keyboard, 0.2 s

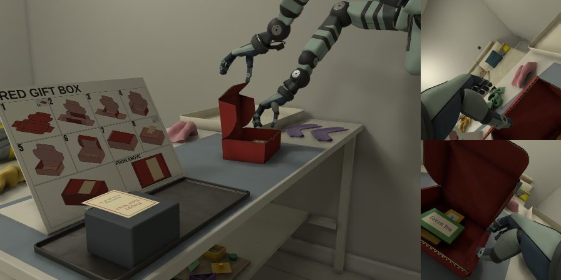R 199 258 1336, -15 93 -34, -91 1 42, 44, tips 13 15 104, 17 64 105, 2 80 109, -11 64 102. L 85 83 1273, -25 96 11, 86 27 -43, 73, tips 13 3 105, 18 -83 105, 3 -83 105, -11 -83 102. Base. Camera 1123, 0 23 97, 100 -1 0

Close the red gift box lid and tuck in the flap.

R> d2 r1 w4 e3 x2 middle 1 -9 -1 L> a8 r3 w4 k6 l12 x1 thumb 0 -3 0 index 0 2 0 middle 0 2 0 ring 0 2 0
